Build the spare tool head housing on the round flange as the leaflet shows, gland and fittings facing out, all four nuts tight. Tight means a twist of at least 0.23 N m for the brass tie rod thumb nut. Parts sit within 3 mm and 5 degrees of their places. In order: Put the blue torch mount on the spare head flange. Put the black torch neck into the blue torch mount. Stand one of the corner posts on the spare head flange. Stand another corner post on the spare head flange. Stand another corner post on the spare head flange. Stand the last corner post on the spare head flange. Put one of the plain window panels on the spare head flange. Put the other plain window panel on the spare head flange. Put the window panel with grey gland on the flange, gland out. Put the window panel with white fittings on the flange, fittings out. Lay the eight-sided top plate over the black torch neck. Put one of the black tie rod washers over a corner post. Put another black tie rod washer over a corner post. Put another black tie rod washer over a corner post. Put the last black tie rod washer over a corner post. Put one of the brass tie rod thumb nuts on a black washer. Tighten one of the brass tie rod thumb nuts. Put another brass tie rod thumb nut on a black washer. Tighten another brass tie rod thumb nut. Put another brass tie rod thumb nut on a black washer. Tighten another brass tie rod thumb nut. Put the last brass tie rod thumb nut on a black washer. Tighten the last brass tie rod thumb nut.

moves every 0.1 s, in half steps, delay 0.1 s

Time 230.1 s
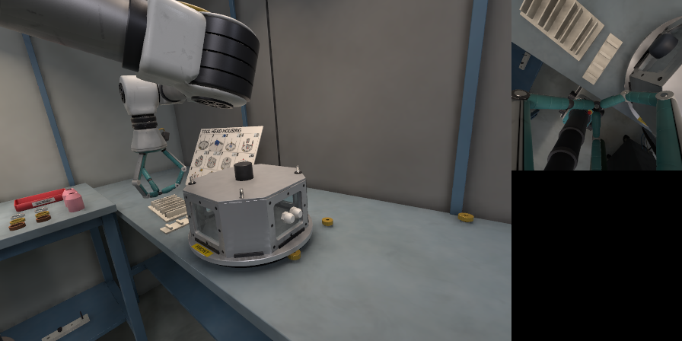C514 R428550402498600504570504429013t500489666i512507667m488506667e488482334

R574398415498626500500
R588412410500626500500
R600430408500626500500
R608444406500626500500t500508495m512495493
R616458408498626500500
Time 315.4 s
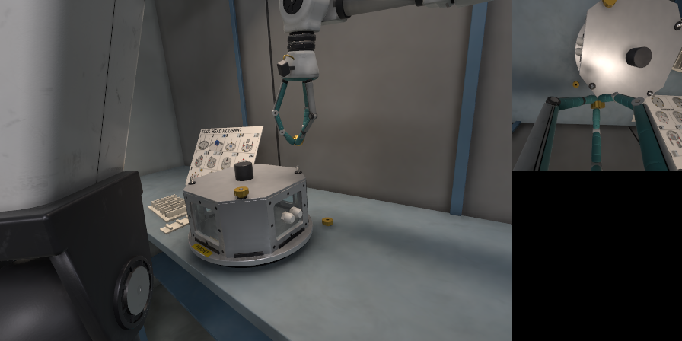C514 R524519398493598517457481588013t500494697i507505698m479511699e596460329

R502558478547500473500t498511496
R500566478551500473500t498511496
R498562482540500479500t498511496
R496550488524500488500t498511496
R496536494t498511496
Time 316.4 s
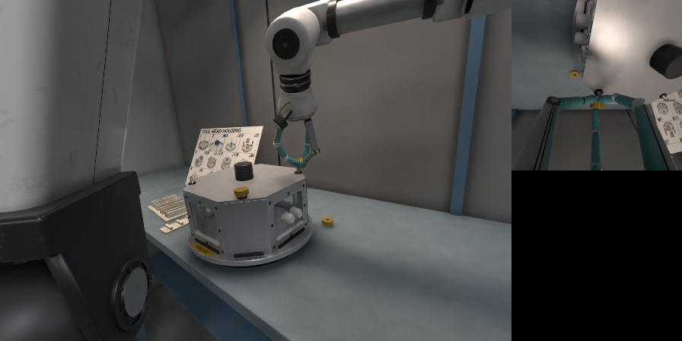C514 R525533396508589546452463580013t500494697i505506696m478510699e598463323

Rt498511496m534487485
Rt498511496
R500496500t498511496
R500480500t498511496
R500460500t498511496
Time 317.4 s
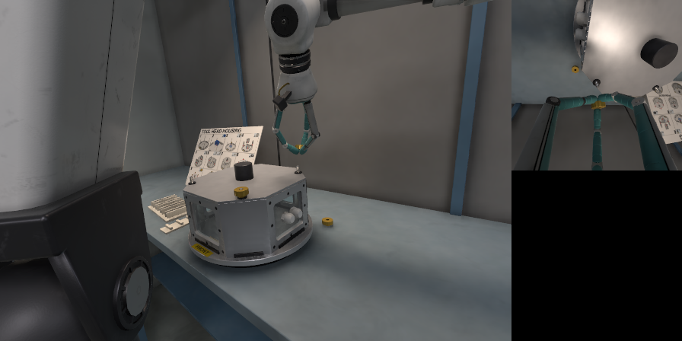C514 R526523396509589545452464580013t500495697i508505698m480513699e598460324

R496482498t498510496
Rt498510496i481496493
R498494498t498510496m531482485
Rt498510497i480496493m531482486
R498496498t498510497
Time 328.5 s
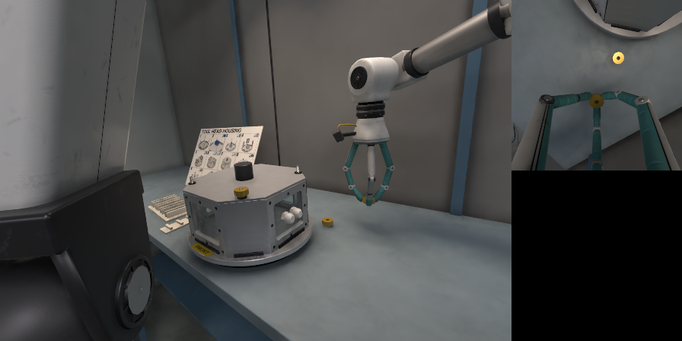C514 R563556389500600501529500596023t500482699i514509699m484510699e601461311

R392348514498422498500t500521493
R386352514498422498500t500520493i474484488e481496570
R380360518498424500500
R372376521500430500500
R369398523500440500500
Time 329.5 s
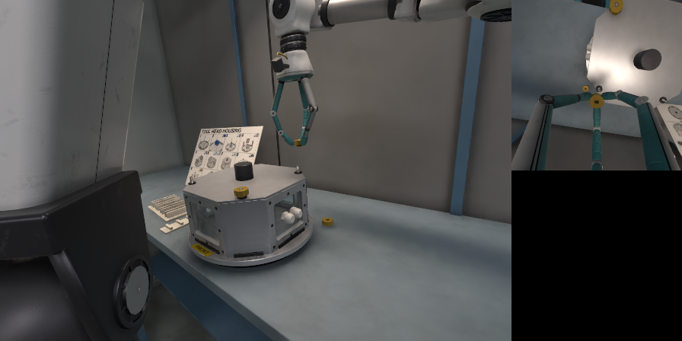C514 R524519397500600500456500590023t500483698i514509699m484510699e590462339

R492500500
hold
hold
hold
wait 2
R496510498
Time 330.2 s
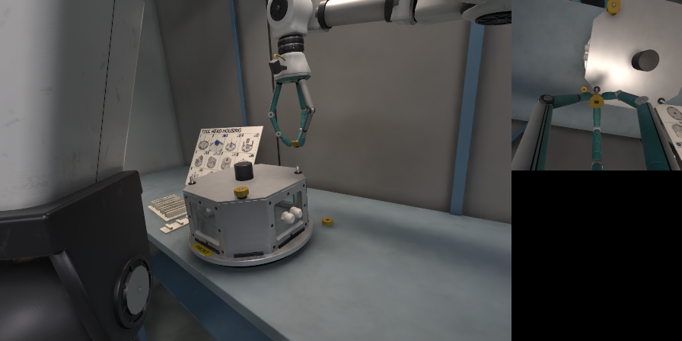C514 R523520397500600500456500590023t500483698i514509699m484510699e590463341

R496526498
R496544498500500498500
R496554500
R496552500
R496546498
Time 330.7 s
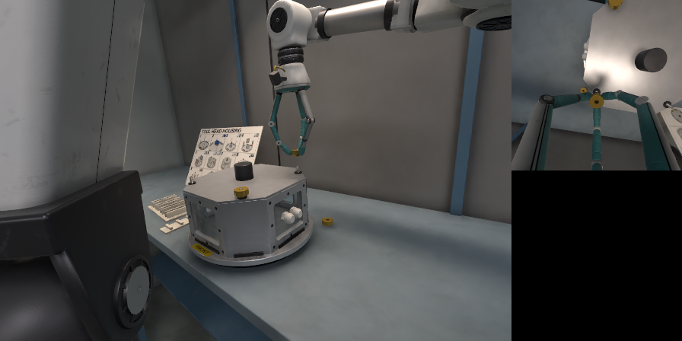C514 R523526397500600500456500590023t500483698i514509699m484510699e590465340

R498534498
R498522498
R498512498
hold
Rt500519494m528482486
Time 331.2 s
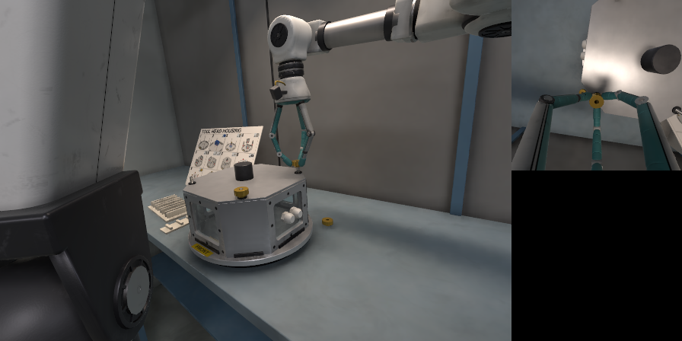C514 R523532397501600500456500590023t500483698i514509699m484510699e590467340

hold
hold
R498502498500502500500
R498506498500504500500
R498510498500510500500
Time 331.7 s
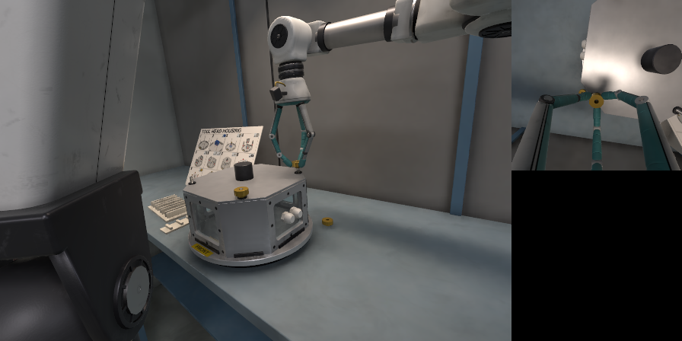C514 R523533397500600500457500590023t500482699i515508699m484510699e590467340

R498508498500520500500
R498504498500542500500
R498500498500566500500
R496498498500598500500
R496498500500624500500i472487488m526481487
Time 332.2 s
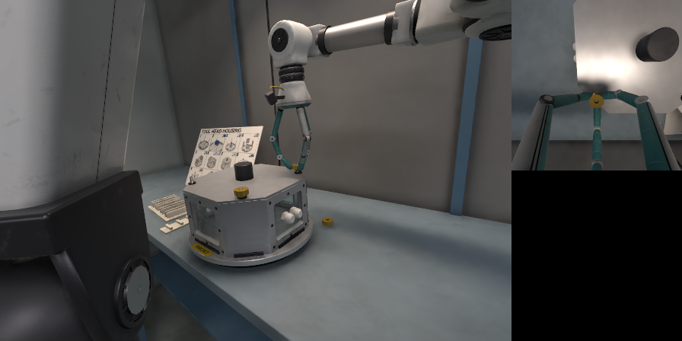C514 R523535398500600500479500598023t500482699i515508699m485510699e589468340

R496498500500642500500e502502496
R496498500500650500500
R498498500502654500500
R498498500502656500500
R498498500502656500500
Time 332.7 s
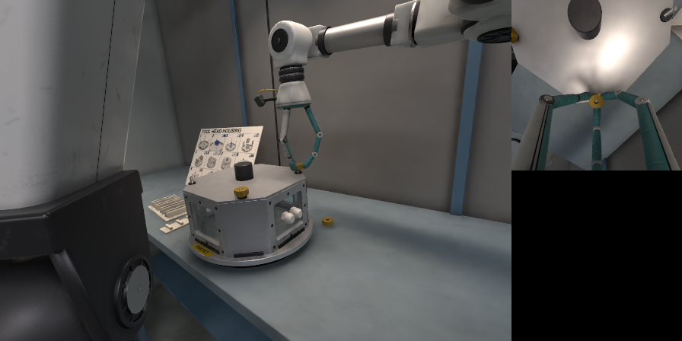C514 R523535398500600500567500574023t500482699i514509699m484510699e589469340

R498498500500656500500
R498498500500654500500
R500498500500654500500
R500498498502654500500e504500492
R500498498502656500500
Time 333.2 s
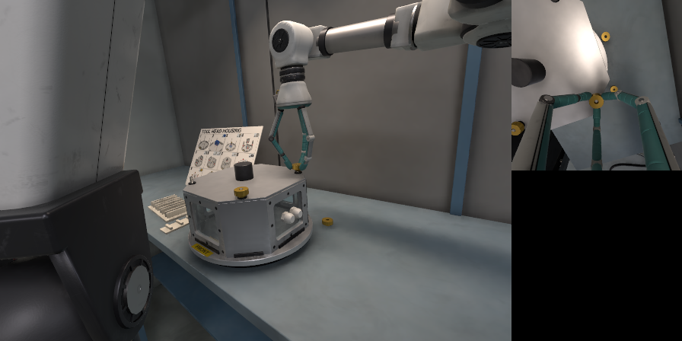C514 R523535398500600500598500480023t500482699i514509699m483510699e589470340

R500498498502656500500
R500498498500656500500
R500498498500656500500
R498498498500654500500i474485489m527481487
R498498498500654500500
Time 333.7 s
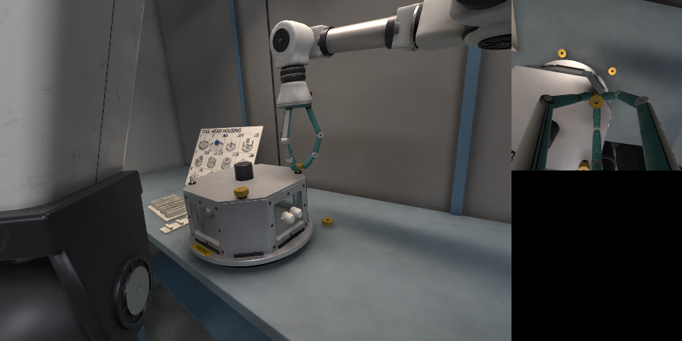C514 R524535398500600500533500405023t500482699i514509699m483510699e589471339

R498498496500654500500
R498498498500656500500e502502496
R498498496500656500500
R498498496500656500500
R498498496500656500500
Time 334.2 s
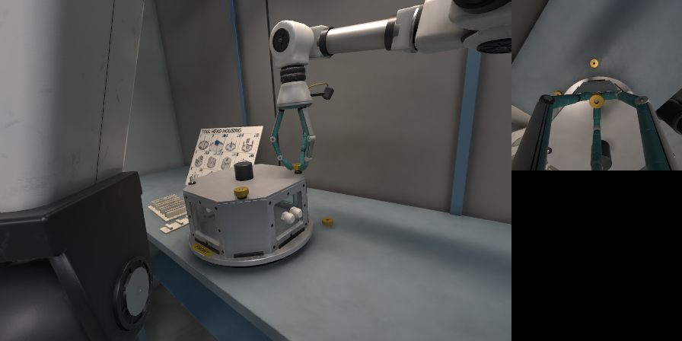C514 R524535397500600500436500423023t500482699i514509699m484510699e589472339

R496498498500656498500
R496498498500654498500
R496498498500654498500
R496498498500648500500
R498498498502610500500
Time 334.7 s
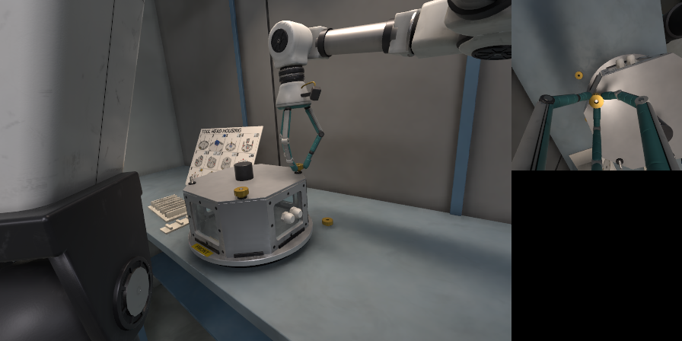C514 R523535397501600500401501516023t500482699i514508699m484510699e588474339

hold
R498498498500528500500
hold
Rm526480487
hold
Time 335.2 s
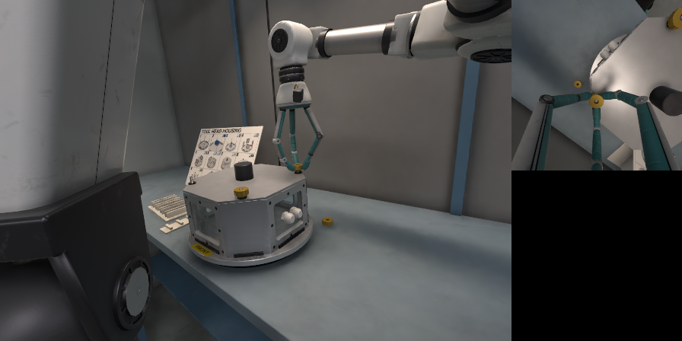C514 R523535397500600500414500552023t500482699i514508699m484510699e588476339

R498498498500498500500t500515496i479490492m520484491
R498496498500492500500t500505499i493496498m507495498
R498496500500478500500t500499500i501500500m500501500
R498496500500438500500i501500500m499501500
R498498500500394500500t500499500i501500500m499501500e506486496
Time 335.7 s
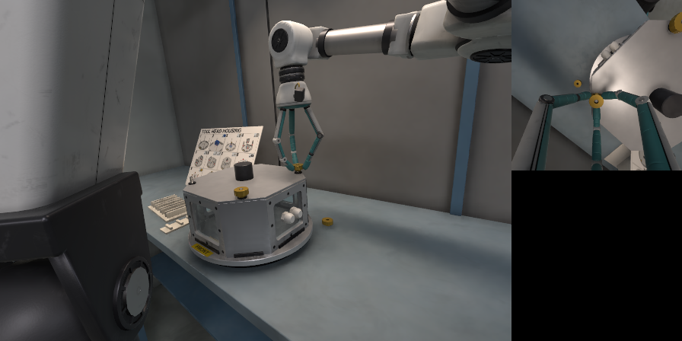C514 R523535397500600499411500546026t500480699i516509699m482510699e588476339

R498498500500360500500t500498500i502501500m499501500
R498498498500344500500t500497500i503501500m497502500
R498498496500338500500t500497499i503501499m498501499
R498496496500336500500t500498500i504502500m498501500
R498496496500336500500
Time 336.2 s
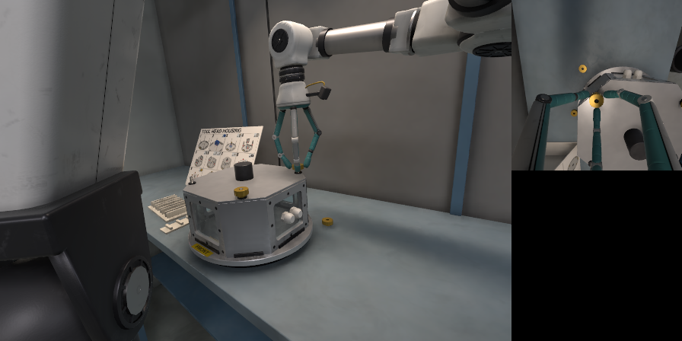C514 R523535398500600499410500457034t500476699i519511699m480512699e588473339

R498496498500334500500t500499501
R498498498500334500500
R498498498500334500500
R498498498500336500500
R498498498500336500500
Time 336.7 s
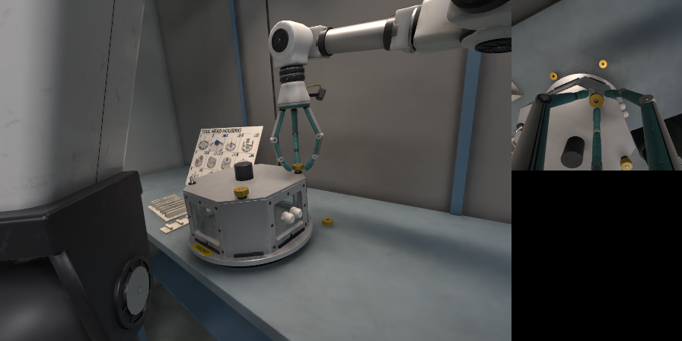C514 R524535397500600500498500400037t500475700i522512699m479512699e589472339

R498496498500336500500e506488494
R498498498500334500500
R500498498500334500500
R500498498500334500500
R500496500500336500500
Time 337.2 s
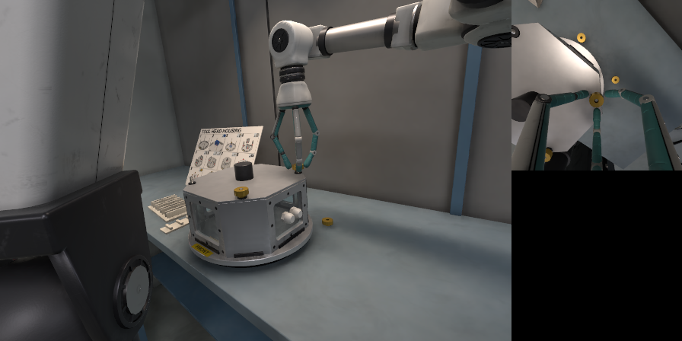C514 R524535398500600500588500453037t500475700i522512699m479512699e589471339

R498496500500336500500
R498498500500336500500
R496498498500334500500e504490496
R496498498500334500500
R496496498500334500500
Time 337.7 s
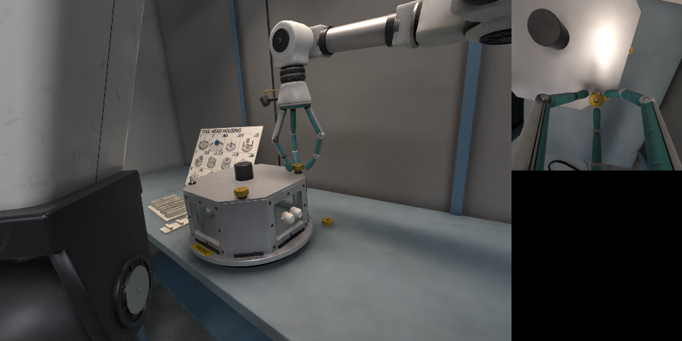C514 R524535398500600500582500557037t500475700i522512699m479512699e590469339

R496498498500334500500
R498498498500336498500
R498498498500336498500
R496498498500344498500
R496498498498384500500
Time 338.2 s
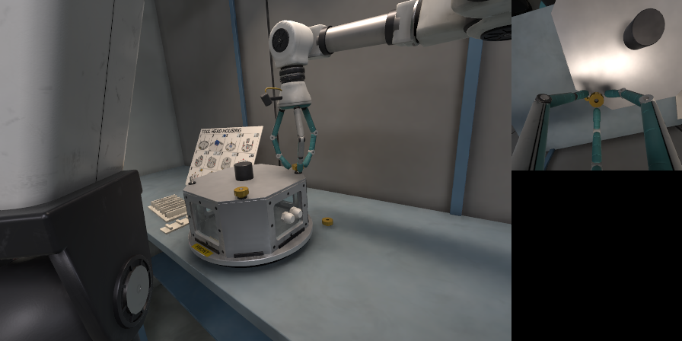C514 R524535398500600500486500599037t500475700i522512699m479512699e590468339

R496498498498430500500
hold
R498496498
hold
hold
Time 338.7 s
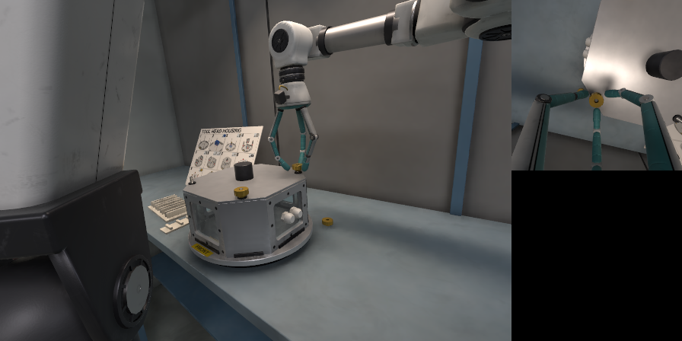C514 R523535398500600500448501585037t500475700i522512699m479512699e589468340

R498496500502502500500t500503500i498499500m501499501
Rt500506500i496498500m503498501
R498496500502504500500i496498500m504498500
R498496498500508500500t500501500i496498500m505497500
R498498498500522500500i496497500m505497499
R498498498500540500500i496497500m505497500
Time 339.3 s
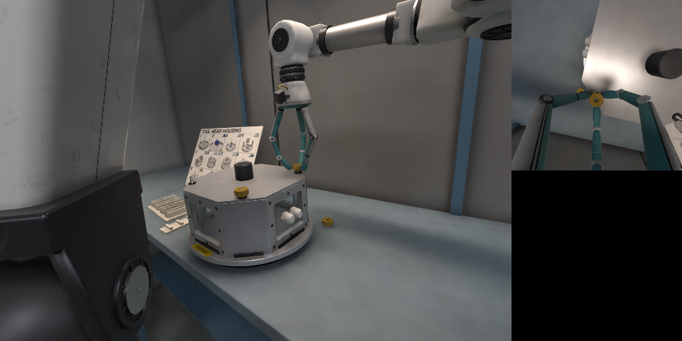C514 R523535398500600500449500586028t500479700i518510699m483510700e590468339

R498498498500578500500t500503499i498499499m502499499e504498494
R498498498500614500500t500512497i488495496m511493496
R498498498500642500500t500520494i478490491m520486491
R498498498500656500500t500523491i471486487m527481487
R500498498502660500500i472487488
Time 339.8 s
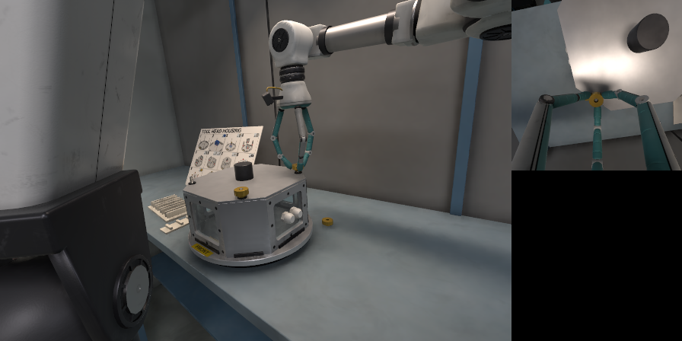C514 R523535398500600500500500600024t500480700i516508699m486510699e589468340

R500496498502662500500t500522492m526480487
R500496498502662500500e506498492
R498496498500662502500
R498496498500662502500
R498496496500664502500
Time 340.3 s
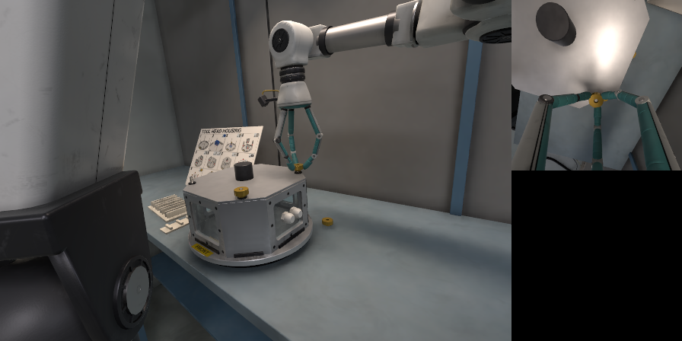C514 R524535398500600500588500548023t500481699i515508699m486510699e590469339

R498496496500664500500t500521493i474487489m525479488
R496496496500664500500
R496496498500662500500
R496496498500662500500
R496496498500662500500
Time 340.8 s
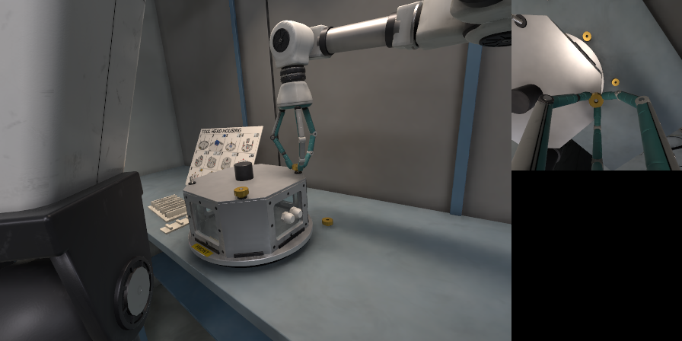C514 R524535398500600500583500444023t500481699i514509699m485510699e589470339

R496496498500662500500
R496496498502664500500i473488489m525478487
R496498498502664500500e502502494
R494496500502664500500
R494496500500662500500
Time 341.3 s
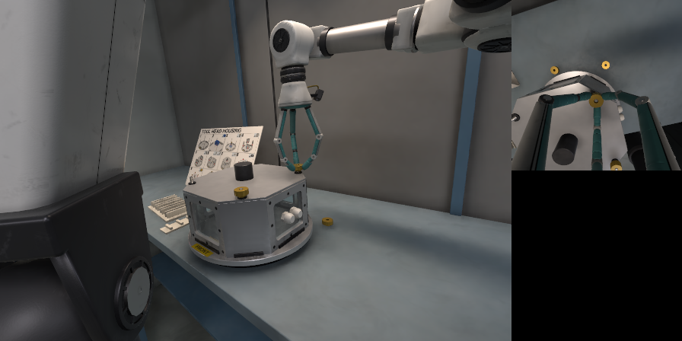C514 R524535397500600500490500401023t500481699i514509699m485510699e589472339

R494496500500662500500
R496498502500662500500
R496496502500662500500
R496496502500664500500
R498496502500664500500e502502496
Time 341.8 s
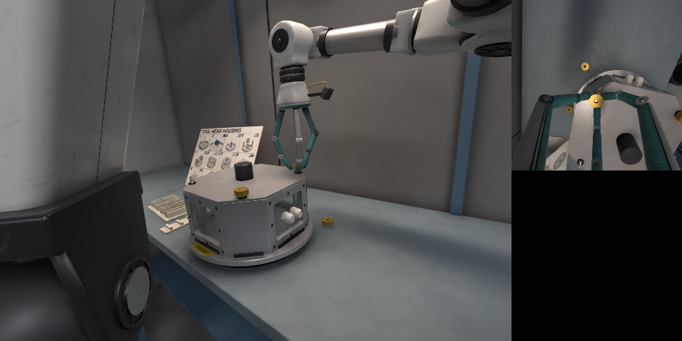C514 R523535397500600500407500463023t500481699i514509699m485509699e589474339

R498498502502656500500
R498496502502614500500
R498496500502568500500
hold
R498496500500510500500
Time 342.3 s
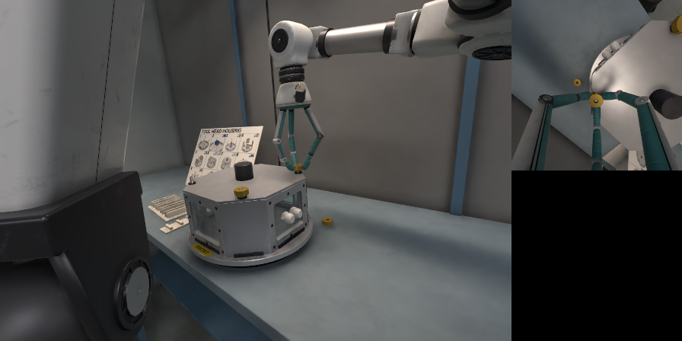C514 R523535398500600500414500551023t500481699i514509699m485509699e588475339

hold
hold
R500496500500492500500t500516495i480490492m520483490
R498496500500476500500t500505499i493497498m507494498
R498496500500436500500t500499500i501500500m500501500
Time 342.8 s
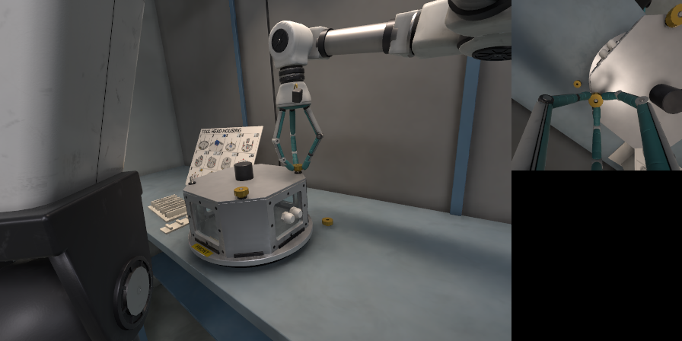C514 R523535398500600500415500552023t500480699i514509699m485509699e588475339

R498498498500392498500i501501500m499501500
R500498498500358498500t500499500i501501500m499501500
R498498496500342498500t500499500i501501500m498501500
R498498496500336500500t500496500i503501500m497502500
R500498496500336500500i503500500m497502500
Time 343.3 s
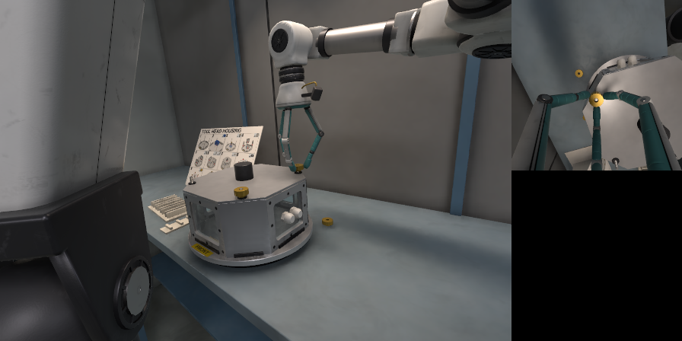C514 R523535398500600500401500490029t500478699i516512699m483510700e588474339

R500498496500334500500t500499500i504501500m497502500
R500496498500334500500
R498496498502334500500
R498498498502334500500i501500500
R498498498502334498500t500499500i501500500e506488494
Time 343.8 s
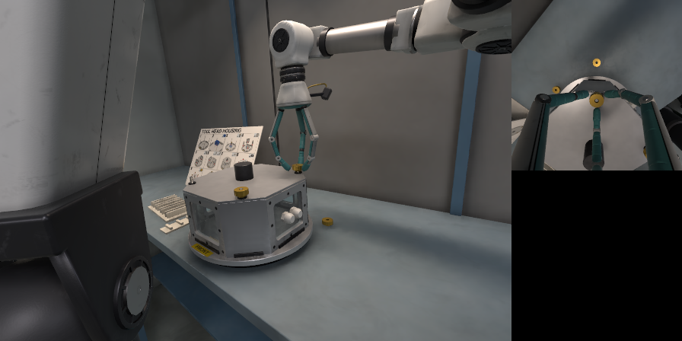C514 R523535398500600500464500407036t500475699i521513699m479512700e589473339

R498498498500334498500
R498496498500334498500
R498498498500334498500
R498498498500334500500
R500498498500334500500
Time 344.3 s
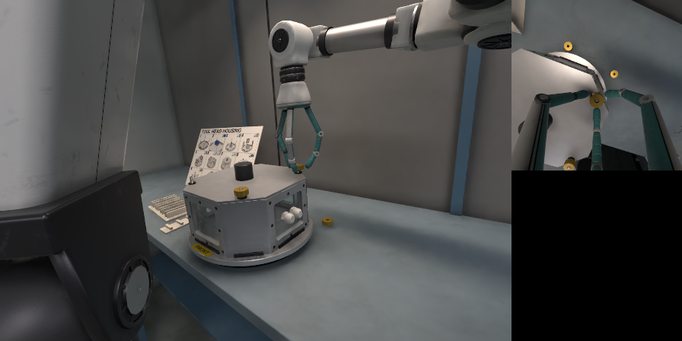C514 R523535398500600500568500426037t500474699i522513699m479512700e589471339

R498496500500336500500
R498498500500336500500e506486496
R498498500500334500500
R498498498500334500500
R498496498500334500500
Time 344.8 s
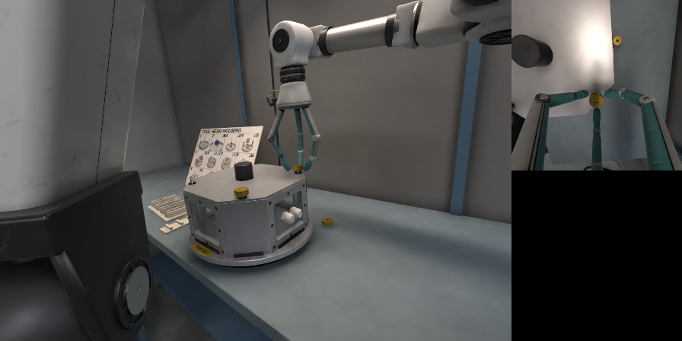C514 R524535398500600500593500538037t500474699i522513699m479512700e590469339

R498496498500334500500
R496496498502334498500
R496498498502334498500
R496498498500334498500
R496498498500342498500
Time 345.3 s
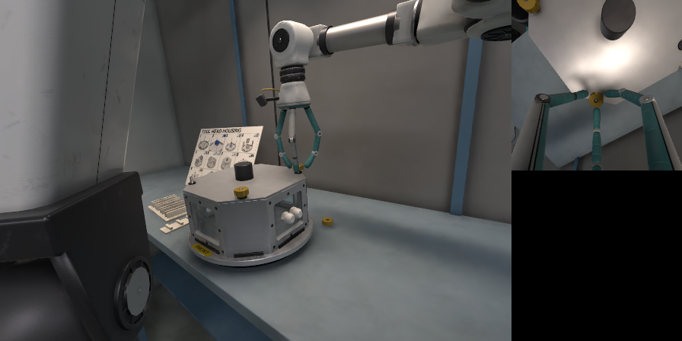C514 R523535398500600501518499598037t500474699i522513699m479512700e590468339

R496498498500384500500
R496498498500432500500
hold
hold
hold
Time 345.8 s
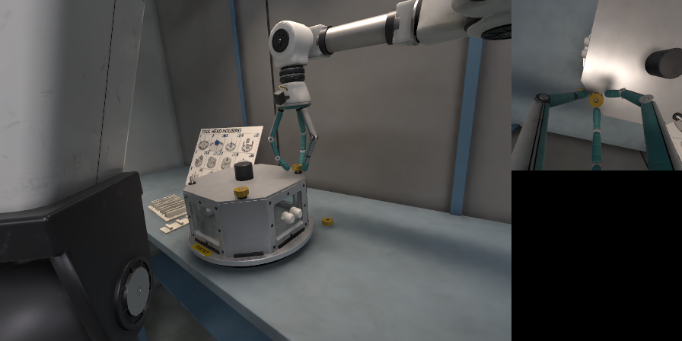C514 R523535398500600501449499586037t500474699i522513699m479512700e590468339

hold
Rt500502500i498499500m503498500
R498496498t500504500i496497500m505497500
R498496498498504500500t500504500m505497500
R498496498498508500500t500504500i496498500m505497500
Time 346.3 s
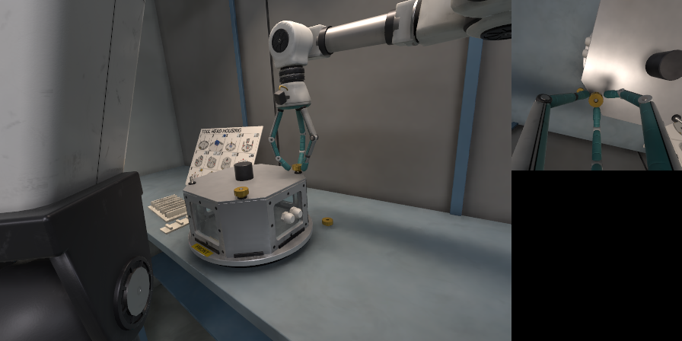C514 R523535398500600500448500585030t500477699i519511699m482510700e590468339

R498498498500522500500t500505500i496498500m505497500
R498498498500540500500t500499500i496498500m501499499
R498498498500578500500t500501500i499499500m503498499e504496494
R500498498500614500500t500510497i489495496m512491495
R500498498500642500500t500518494i479489491m523485491
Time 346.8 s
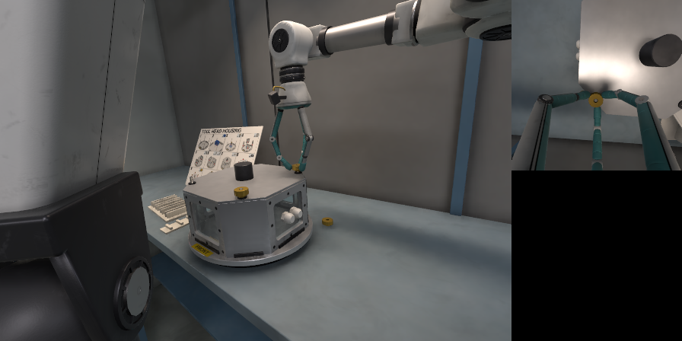C514 R523535398500600500480500598025t500479700i516508700m485511700e590468340

R500498496500654500500t500523491i472485487m529481486
R500498496500660500500t500522492
R500496498500662500500t500518494i476488490m523482489
R498496498500662500500t500515495i479490492m519483491
R498496496500662500500t500517494i476489490m522481489
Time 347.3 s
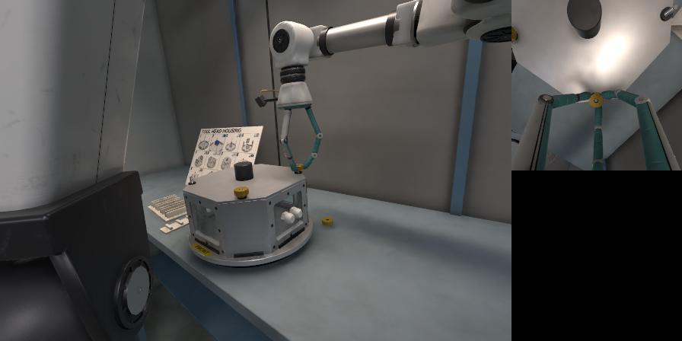C514 R524535398500600500567500574023t500481699i516507699m487512699e590469339

R498496496500664500500t500520494i473488489m525480488
R498496496500664500500t500518494i476489490m522481489e502502494
R496496496500664500500t500520494i473488489m524479488
R496496496500662500500t500521493i472487488m526479487
R496496496500662500500
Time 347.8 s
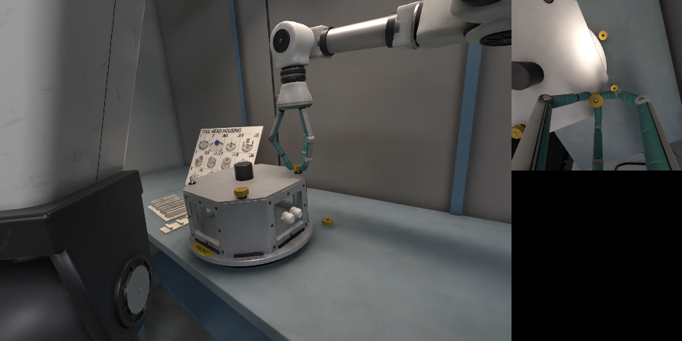C514 R524535398500600500597500474023t500481699i515507699m487511699e590470339

R496496496500662500500m526478487
R496496498500662500500
R496496498500662500500
R494496498500664500500e500504498
R494496500500664498500
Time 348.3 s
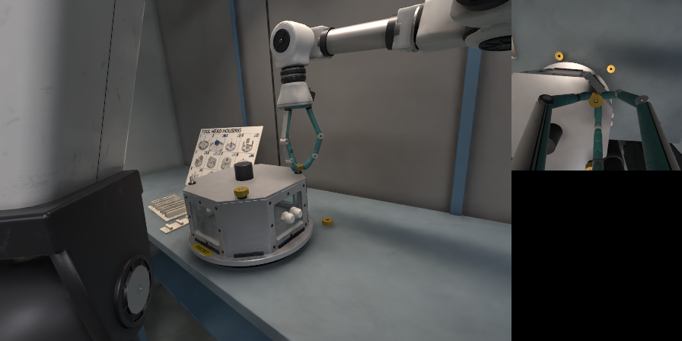C514 R524535397500600500512500401023t500481699i515507699m487511699e589472339

R496496500500664498500
R496496500500662500500
R496496500500662500500
R496498500500662500500
R496498500500664500500i472488488m525477487e502506494
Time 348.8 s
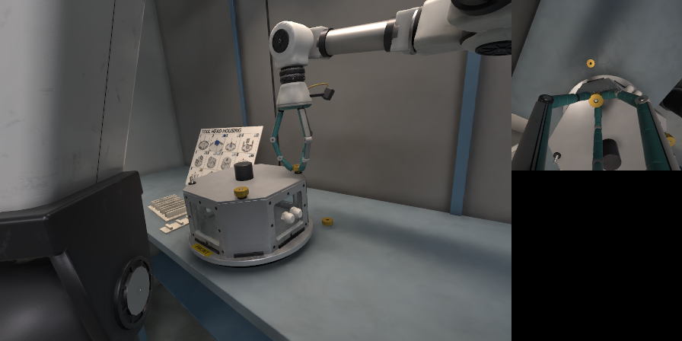C514 R523535397500600500425500434023t500481699i515507699m487511699e589473339

R498496502500664500500
R498496500500664498500
R498496502500654498500
R498496500500614498500
R500496500500568500500
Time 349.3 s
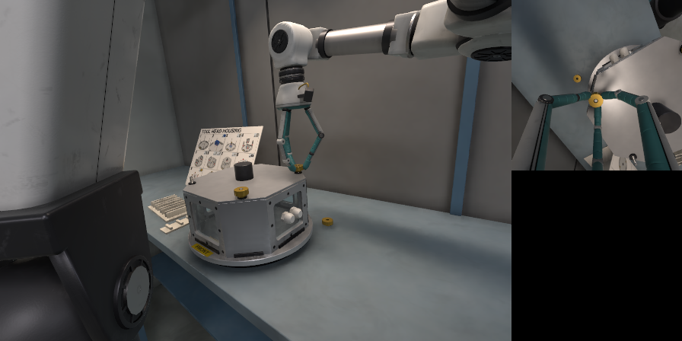C514 R523535398500600500409500541023t500481699i515508699m486510699e588475339

hold
hold
hold
hold
R500496498502492500500t500516495i479491492m520483491
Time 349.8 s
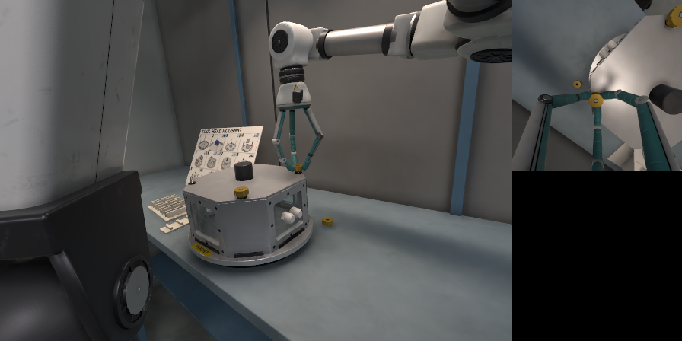C514 R523535398500600500415500553023t500481699i515508699m486510699e588476339

R498496498502476500500t500505499i493497498m507494498
R498496498500436498500t500499500i501500500m499500500
R498498498500392498500t500499500i501500500m499501500
R498498498500360498500t500498500i502500500m499501500
R498498496500344500500t500498500i502500500m499501500
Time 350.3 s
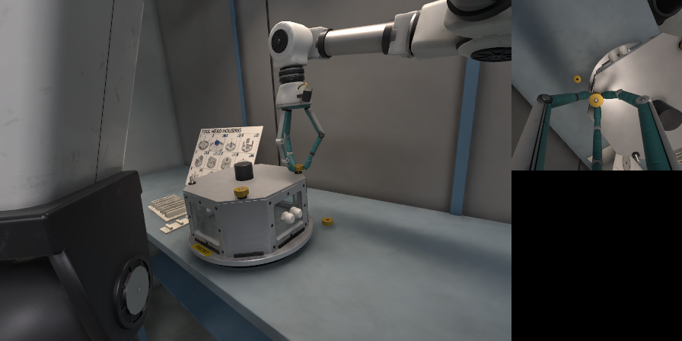C514 R523535398500600500402500520027t500478699i517509699m484511700e588475339

R500498496500338500500t500497500i503501500m497502500e508482494
R500498496500336500500i502501499
R500498496500334500500t500499500i503502500m496502500
R498496496500334500500i502502500m496500499
R498498496500334500500
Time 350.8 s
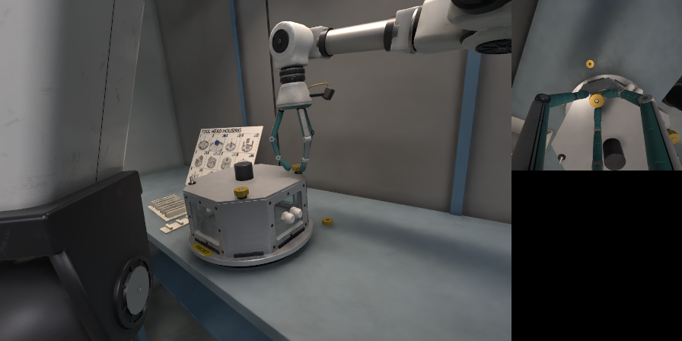C514 R523535398500600500436500423035t500475699i521511699m480514700e589473339

R498496498500334500500
R498498498500336500500t500499500
R498496498500336500500
R498498498500336500500
R500498498500334500500
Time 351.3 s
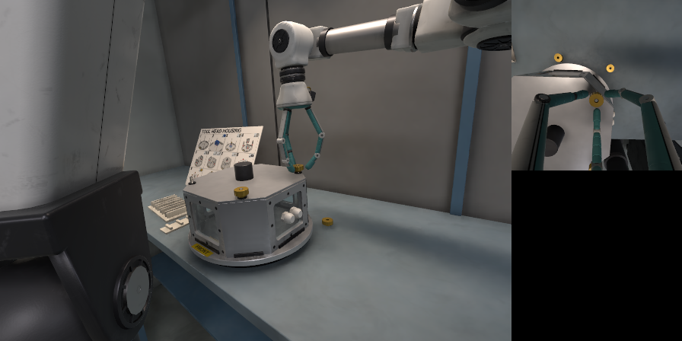C514 R524535397500600500549500413038t500474699i521512699m478513699e589471339

R500498500500334500500
R500498500500334500500e506484496
R498496500500334500500
R498496500500334500500
R496496498500336500500
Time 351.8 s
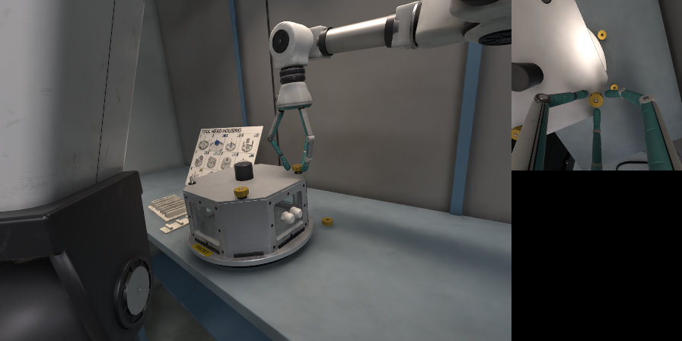C514 R524535398500600500600500494038t500474699i521512699m478513699e589470339

R496498498500336500500
R496498498500336500500
R498498498500334500500
R498498498500334500500
R498498498500334500500
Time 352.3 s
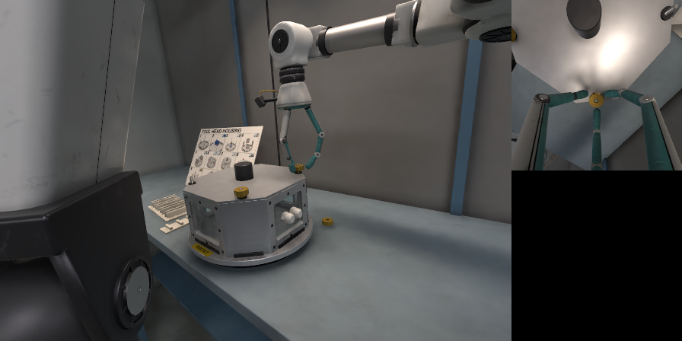C514 R524535398500600500550500586038t500474699i521512699m478513699e589468340

R496498498500334500500
R496496498500344500500
R496496498500384500500
R496496498500432500500
hold
